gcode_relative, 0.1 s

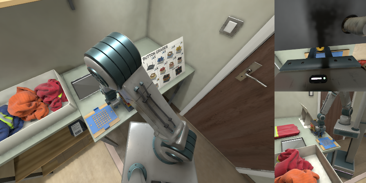R 294 349 20, 0 0 -100, -73 -68 0, 25. Base. Head 6 57. Camera -7 157 703, 54 5 -84, 10 -100 0

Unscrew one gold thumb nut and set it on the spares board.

G91 G1 X-0.1 Y1.1 Z-3.0 A0.0 B0.0 C0.0 S0.1
